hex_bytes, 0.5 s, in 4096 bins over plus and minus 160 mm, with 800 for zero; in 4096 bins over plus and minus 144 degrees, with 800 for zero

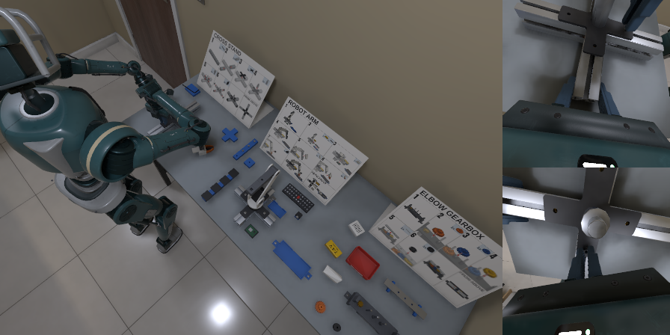R -371 1094 802, -1 100 0, 93 1 -37, 7. L -422 1135 934, 52 68 -52, -70 0 -71, 40. Base. Camera 1158, 5 89 45, 100 -5 0

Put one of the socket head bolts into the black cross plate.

80580B7FC7FE804A04FFF800800800800800800BF3800800800
